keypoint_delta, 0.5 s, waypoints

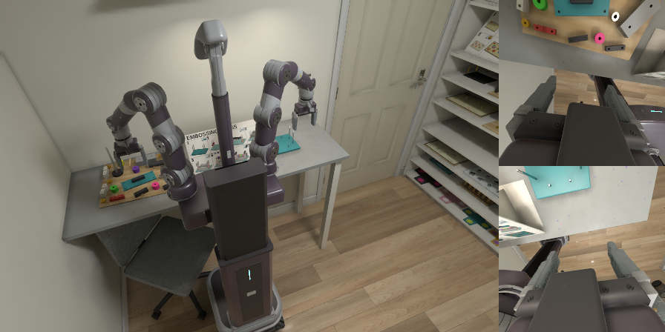R 231 841 1295, 0 100 0, 94 0 34, 94. L -563 844 1039, 0 100 0, 94 0 34, 94. Base. Camera 1094, -3 65 76, 100 5 0

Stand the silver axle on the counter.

R501500500 L521623545464477596465477594 B500500500
